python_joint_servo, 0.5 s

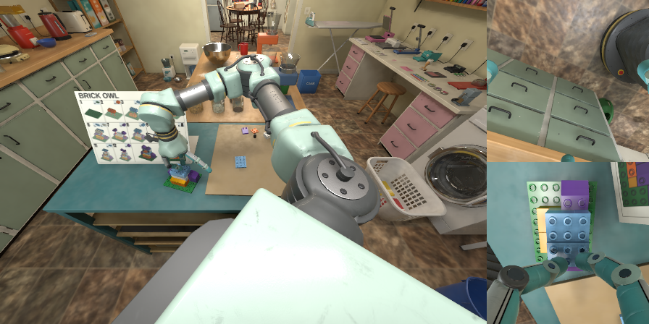R joints 94 46 -103 107 -119 95 -47, 479 -234 954, 0 0 -100, -19 -98 0, 77, tips 0 -9 147, 15 9 149, -98 57 126. L joints 104 80 -85 117 -128 134 -101, 359 429 1095, 0 0 -100, 0 -100 0, 142, tips 0 82 147, 71 -41 147, -71 -41 147. Torso joints 403. Base. Head -54 50. Camera 71 -61 1433, 38 -52 -77, -81 -59 0
right.servo_j([1.646, 0.803, -1.794, 1.869, -2.077, 1.666, -0.823])
right.gripper.move(0.077)
right.move_thumb(0.000, -0.009, 0.147)
right.move_index(0.015, 0.009, 0.149)
right.move_middle(-0.098, 0.057, 0.126)
left.servo_j([1.824, 1.400, -1.489, 2.047, -2.239, 2.333, -1.758])
left.gripper.move(0.142)
left.move_thumb(0.000, 0.082, 0.147)
left.move_index(0.071, -0.041, 0.147)
left.move_middle(-0.071, -0.041, 0.147)
torso.move(0.403)
base.move(0.000, 0.000, 0.000)
head.move(-0.941, 0.873)

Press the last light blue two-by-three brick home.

right.servo_j([1.641, 0.800, -1.794, 1.863, -2.079, 1.662, -0.823])
right.gripper.move(0.070)
right.move_thumb(0.000, -0.008, 0.147)
right.move_index(0.007, 0.004, 0.147)
right.move_middle(-0.098, 0.056, 0.126)
